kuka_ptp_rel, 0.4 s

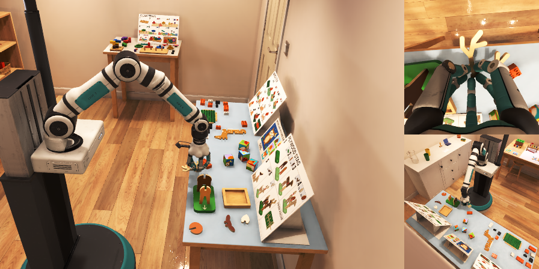R joints -14 45 93 0 42 -18, 623 140 60, 0 0 -100, 85 53 0, 17, tips 0 -16 145, 19 -7 146, 9 14 145, -10 13 145, -16 -6 145. Torso joints 644. Base. Camera 623 -1164 1048, 1 85 -52, 100 2 5

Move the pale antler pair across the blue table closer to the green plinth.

PTP_REL {A1 0.06, A2 0.91, A3 -0.08, A4 -0.32, A5 -0.52, A6 -0.37}
GRIP(2.5)
